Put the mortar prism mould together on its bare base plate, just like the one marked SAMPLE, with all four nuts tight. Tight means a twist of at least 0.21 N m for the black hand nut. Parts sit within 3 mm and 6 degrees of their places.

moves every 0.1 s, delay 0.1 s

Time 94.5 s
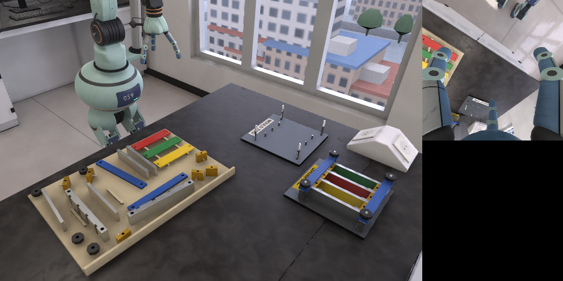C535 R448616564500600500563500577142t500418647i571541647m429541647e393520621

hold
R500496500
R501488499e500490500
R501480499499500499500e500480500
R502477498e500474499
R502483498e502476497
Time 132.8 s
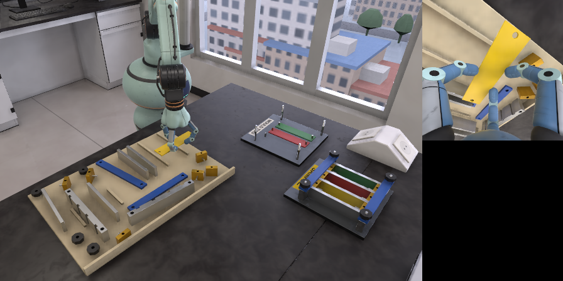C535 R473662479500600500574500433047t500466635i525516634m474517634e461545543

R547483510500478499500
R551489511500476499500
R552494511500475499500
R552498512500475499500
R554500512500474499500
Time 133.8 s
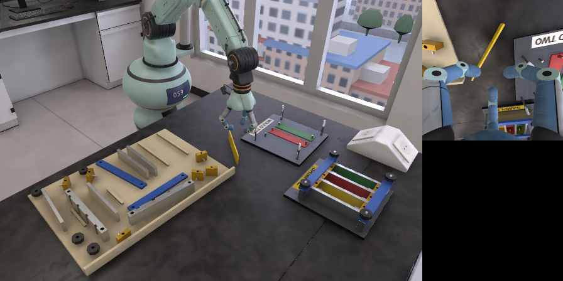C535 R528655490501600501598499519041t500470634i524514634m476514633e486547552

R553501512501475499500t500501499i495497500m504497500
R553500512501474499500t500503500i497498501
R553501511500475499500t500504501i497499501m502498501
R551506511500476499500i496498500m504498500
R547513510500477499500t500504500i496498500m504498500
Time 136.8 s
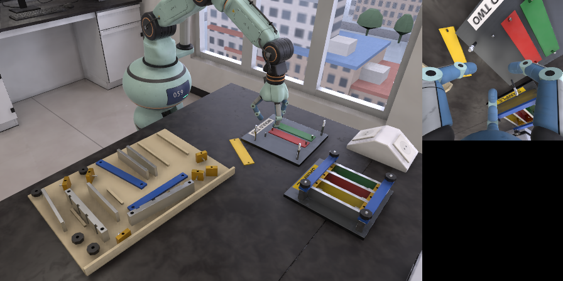C535 R553651496502600499589498454060t500462639i533519640m467519640e499555556

R483499496501542501500
R483499496501543500500
R484500496500543500500t500499500
R483500497500543501500
R483501497501543500500
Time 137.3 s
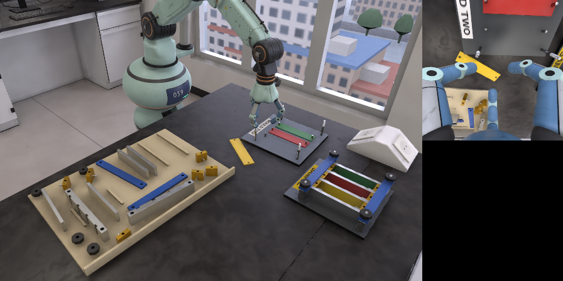C535 R544650493500600499528498404059t500462640i533519640m467519640e495551556

R484502496501543500500
R484502495500543500500
R483503496500543500500
R483504497501542500500
R483506497501542500500
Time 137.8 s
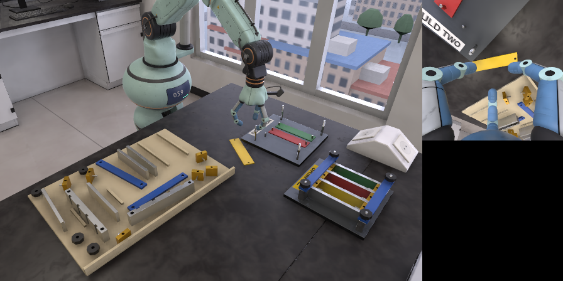C535 R534651492500600500449499414060t500462639i533519640m467519640e491549554

R484507496500541500500
R485508496500539500500
R488509497500531500500
R492511498500522500500
R495509499500513500500
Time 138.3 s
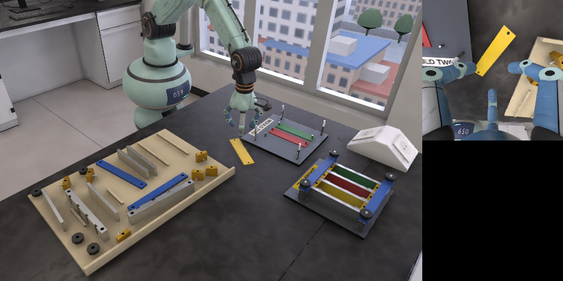C535 R527656490500600500406500466060t500462639i533519640m467519640e488548552

hold
hold
R500504500
R500526500
R500547501
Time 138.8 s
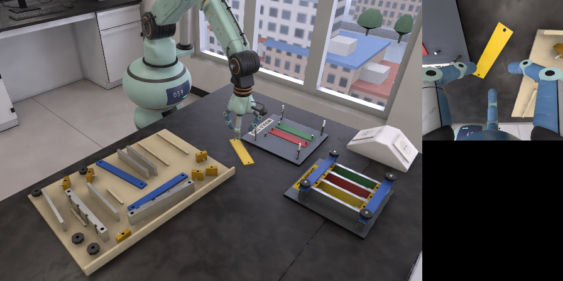C535 R526659490500600500404500473060t500462639i533519640m467519640e487549551

R501543501
R501527500
R500517500
R500514500
R500511500
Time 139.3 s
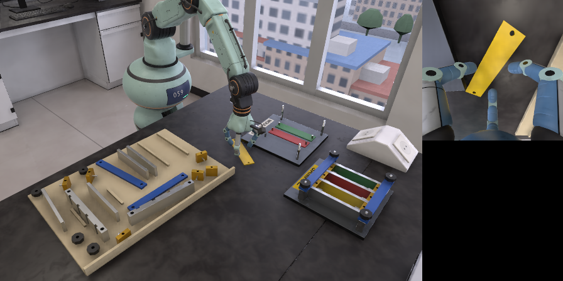C535 R526677490499600500404500473060t500462639i533519640m467519640e491559547

R500508500t500502498i498499497m502499497
R500506500t500503499i498499499m502499499
R499504500t500505499i495497499m505497499
R499504501t500505499i495497499m505497499
R499505501i495497499m505497499
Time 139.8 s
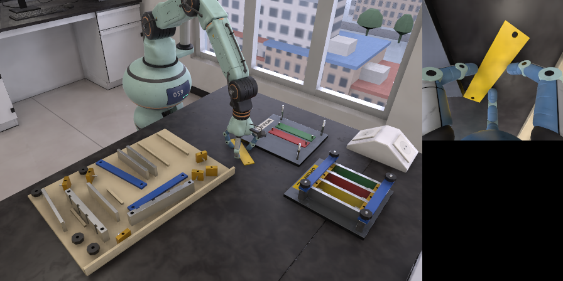C535 R526680490500600500404500473053t500465638i529517638m471517638e491561546

Rm503498499
Rt500502499i498499499m502498499
hold
Rt500503498i498499498m502498498
R500503500
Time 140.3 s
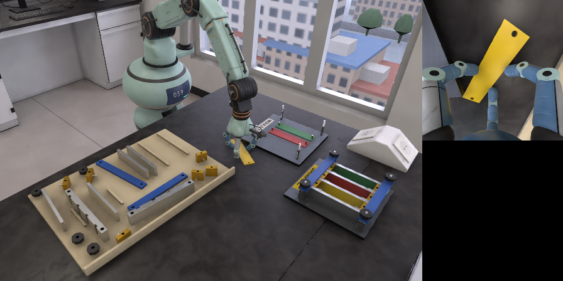C535 R526680490500600500404500473048t500466636i526516636m473516636e491562546

Rt500504498i498498498m502498498
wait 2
R500501500
R500500500
R500498500
R500497500
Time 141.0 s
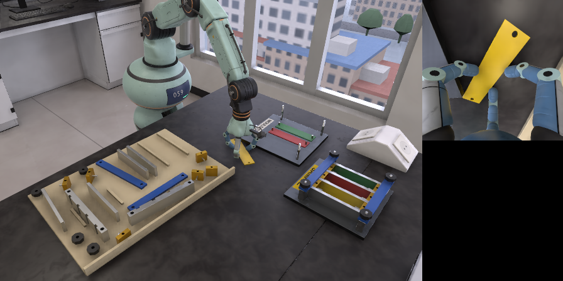C535 R526680490500600500404500473047t500467635i525516635m474516635e491562545

R500495500t500504498i499497498m502497498
R500493500
R500492500
R500492500
R500491500
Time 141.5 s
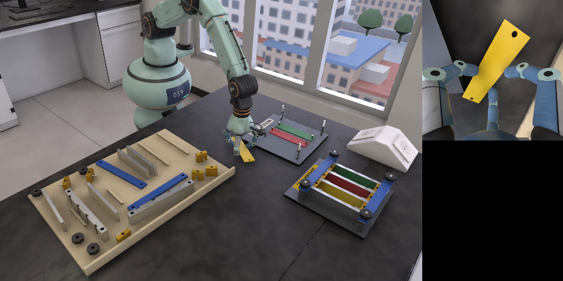C535 R526677490500600500404500473046t500466635i525516634m475516634e491560546

R500492500
R499495500
hold
R500500500
hold
R500499500
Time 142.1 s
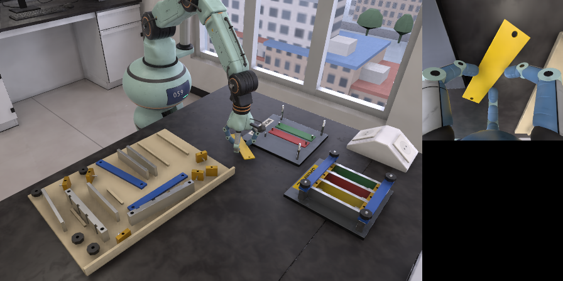C535 R526675490500600500404500473046t500466635i525516634m475516634e490558547

R500492500
R500484500
R502475500500499500500
R506469501500498500500
R518468503501492499500
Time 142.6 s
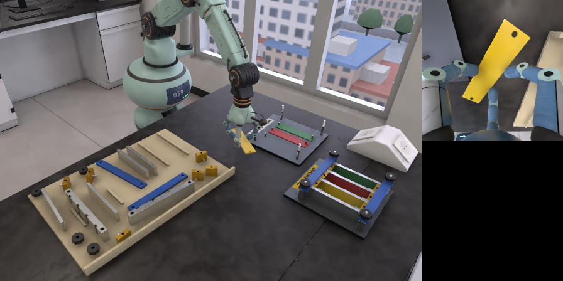C535 R526666490500600500404500472046t500466635i525516634m475516634e489554549

R532472505501486499500
R542480506501482499500
R546490507501481499500
R548497507501480498500
R548502507502479498500
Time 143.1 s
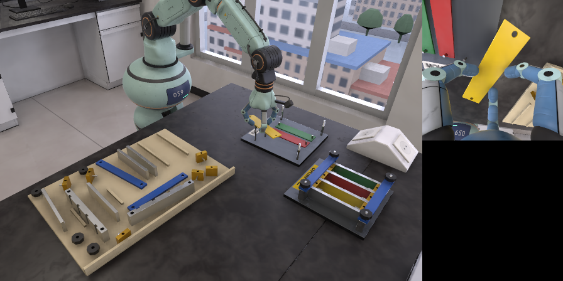C535 R546655493501600502416502445046t500466635i525516634m475516634e495555553

R544509506502481499500
R538518505501484499500
R522527503500491499500
R507532501500497499500
R500527500
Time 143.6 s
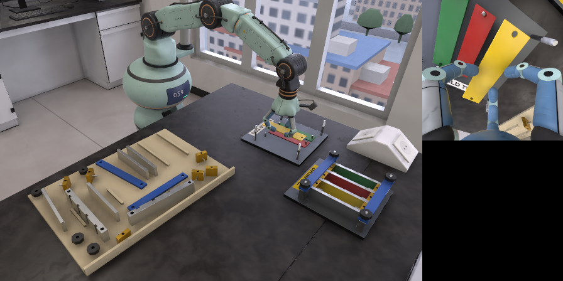C535 R565664495502600505434505425046t500466635i525516634m475516634e507573552

R499519500
R500510500
R500503500
hold
hold
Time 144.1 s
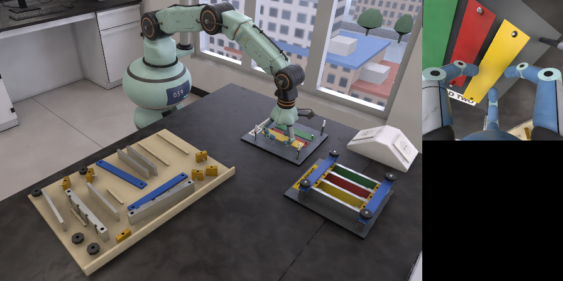C535 R565671495502600505434505425046t500466635i525516634m475516634e508578551

R500501500
R500502500
R500503500
R500502500
R500502500
R500503500
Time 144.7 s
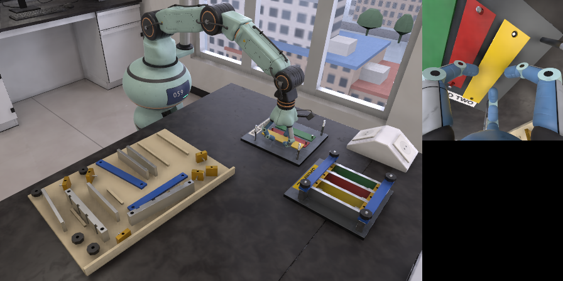C535 R565672495502600505434505425046t500466635i525516634m475516634e508579551

R500504500
R500503500
hold
hold
hold
R500502500
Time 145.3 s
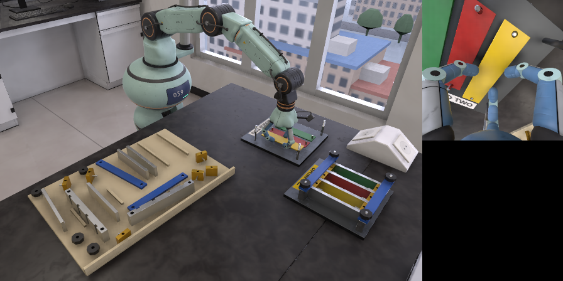C535 R565674495502600505434505425046t500466635i525516634m475516634e508579551

R500505500
R500506500
R500505500
R500504500
R500503500
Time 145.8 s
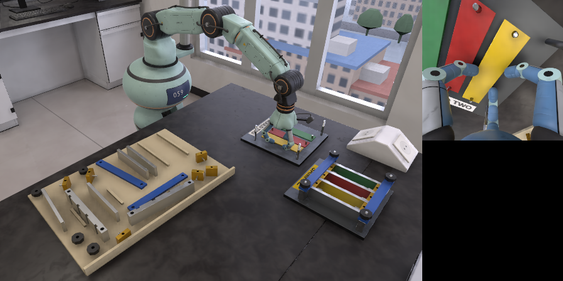C535 R565676495502600505434505425046t500466635i525516634m475516634e508581551

hold
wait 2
Ri499498499m501498499
Rt500502501i502500502m498500502
R500499500t500498503i506502504m494502504
R500498500t500497503i507502504m493502504
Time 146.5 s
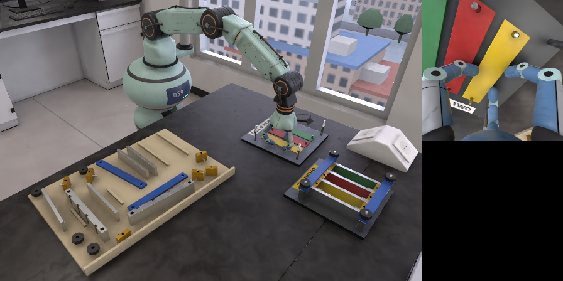C535 R565677495502600505434505425047t500467636i526516635m474516635e508581550

R499497500i505502503m495502503
R499498500t500497502i504502502
R500499500
Rt500500499i501500500
Rt500501499
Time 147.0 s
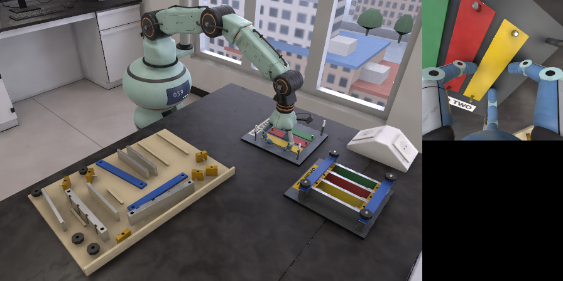C535 R565676495502600505434505425058t500462639i532518639m468518639e508580551

hold
R500499500
R500493500
R500486500
R500476500
R500470500
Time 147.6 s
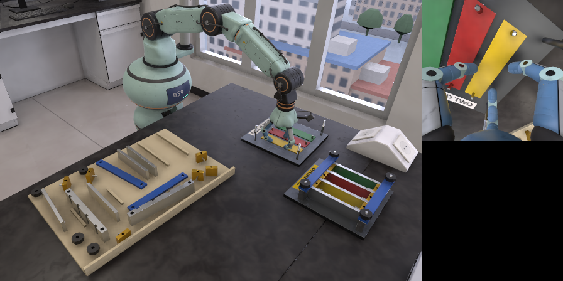C535 R565673495502600505434505425058t500464638i532518639m468518639e508578551

R500468500
R500469500
R500475500
R500482500
R500491500
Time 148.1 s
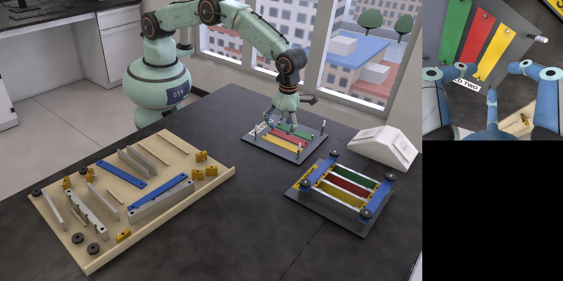C535 R565657495503600504434505425058t500464638i532518639m468518639e506570553

R500497500
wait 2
Rt500499500
Rt500493504i505503504m495503504
Rt500480509i517510509m482510509
Rt500466509i527516509m472516509
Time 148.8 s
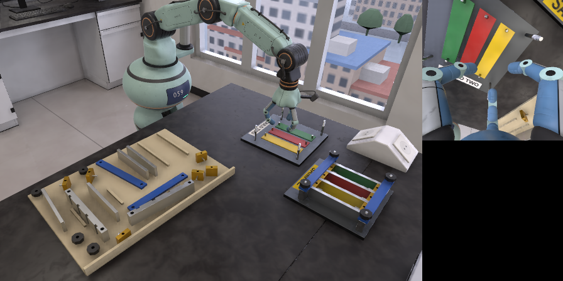C535 R565654495502600505434505425061t500462639i533519640m467519640e506569553

Rt500465504i531518504m468518504
hold
Ri512508498m488507498
Rt500495499
hold
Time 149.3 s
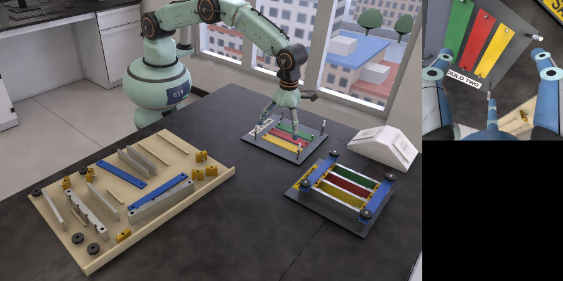C535 R565654495502600505434505425142t500420647i569540647m431540647e506569553

hold
R494496498500497500500t500506501i496497500m505498500
R486493496500494500500t500513500i490494500m510495500
R476492493500491500500
R466494491500487500500t500509499i491495499m508495499
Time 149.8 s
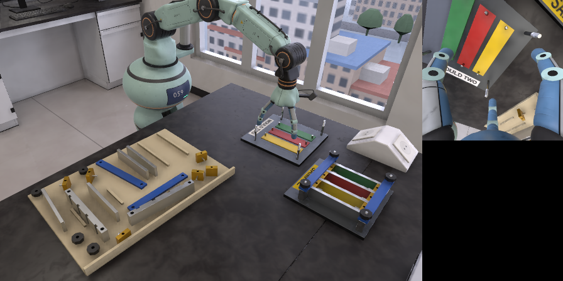C535 R562653494502600505438505422136t500424648i566538647m435538648e504567553

R459497489500484500500t500506499i491495499m508495499
R455499487500482500500t500505500i491494500m509495500
R454499487500481500500t500506500i490494500m510494500
R454499487500481500500t500507500i489494500m510494500
R454500487500482501500t500508500i490494500m510494500
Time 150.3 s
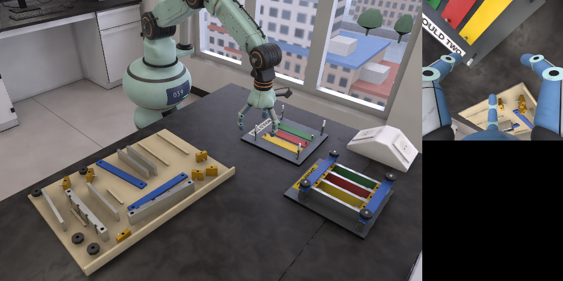C535 R540651488502600505464505407106t500436647i551529647m448530647e493555551

R454500487500482501500t500508500i490494500m510494500
R454500487500481500500t500508500i490494500m510494500
R454500487500481500500t500508500i490494500m510494500
R454500487500482501500t500508500i490494500m511494500
R454500487500482501500t500511500i489494500m511494500
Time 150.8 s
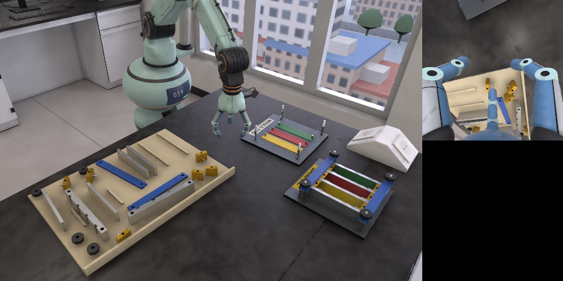C535 R514651482500600505500505400074t500449647i536521647m463521647e481549547

R454500487500481501500t500512500i489494500m511494500
R454500487500481501500t500512500i490494500m510494500
R453500487500481500500t500512500i495497500m505497500
R454500487500482500500t500512500i496498500m504497500
R454500487500482501500t500506500m502499499
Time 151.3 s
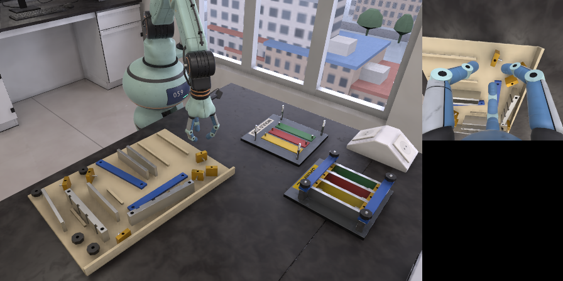C535 R489651475498600505535505406041t500466647i522512647m478513647e469547544

R454500487500481501500t500502499i494496498m507496498
R453500487500481500500t500504500i499500500m501500500
R453500487500481500500t500503499i497498498m503498499
R454501487500481501500t500506498i494497497m506497497
R454501487500481501500t500501500i501500500m500500499
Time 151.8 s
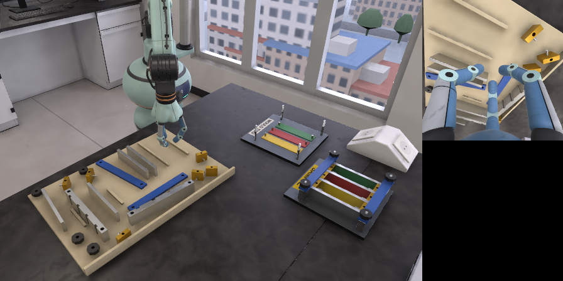C535 R463651467497600505565505424029t500475646i518510646m482511646e457548540

R454500487500482501500t500502499i498499499m502499499
R454500487500482501500t500500501i505503502m495503502
R454500487499481500500i499500500m500500501
R454500487499481500500t500503499i496498498m504498498
R454502488500482501500t500500501i503501501m498501501
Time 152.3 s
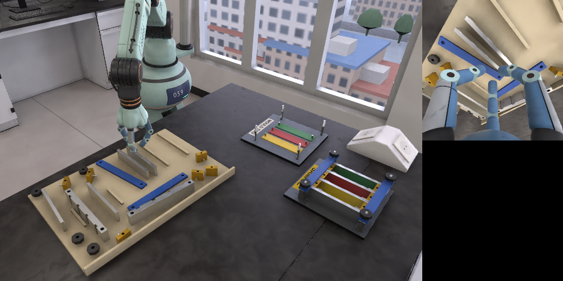C535 R437651460496600503588505452026t500477646i517510645m482510645e445552536

R454504487500482501500t500499501
R456509487500482500500
R457513488499482500500
R463517490499485501500
R469521492500488501500
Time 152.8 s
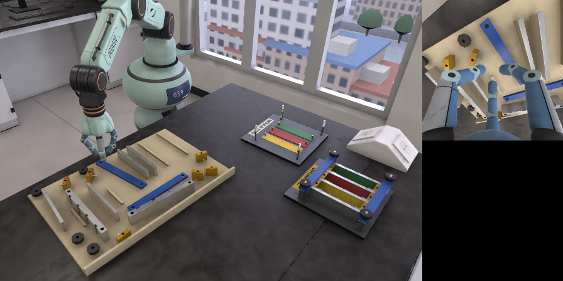C535 R413655453495600502599505485029t500477647i520511646m481511646e432562532

R481521494500492501500
R491517497499496500500
R497509499
hold
R500500500
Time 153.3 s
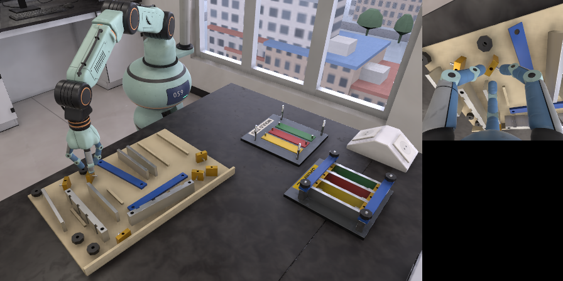C535 R403664451495600501600505498029t500477647i520511646m481511646e426571529

hold
R500501500
R500504500
R500508500500499501500
R500511499
R501513500500500500500
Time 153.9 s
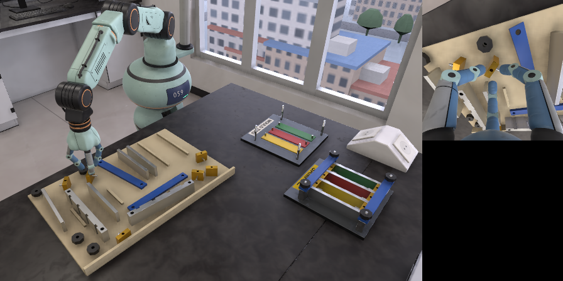C535 R403666451494600500600506499029t500477647i520511646m481511646e427572529

R500511500
R500507500
R500505500
R500504500
hold
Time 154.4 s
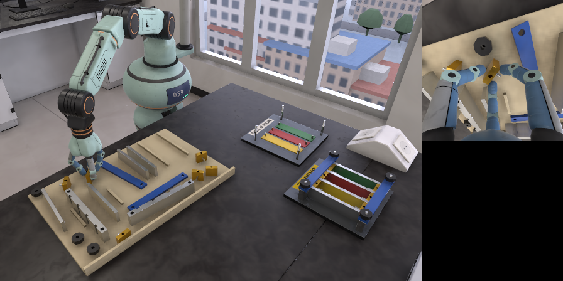C535 R403671451494600501600506499029t500477647i520511646m481511646e427575528

hold
Rt500505500i496498500m504498500
hold
Rt500505500i496498500m504498500
Rt500505500i496498500m504497500
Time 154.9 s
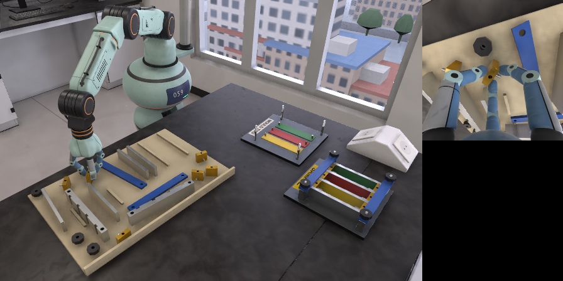C535 R403671451494600500600506499023t500481647i517510647m484510647e426575528

Rt500503500i496498500m504497500
Rt500499500i496497500m499500500
Rt500499499i495496499
Ri495496499m499500499
Rt500504499i498498499m503498499
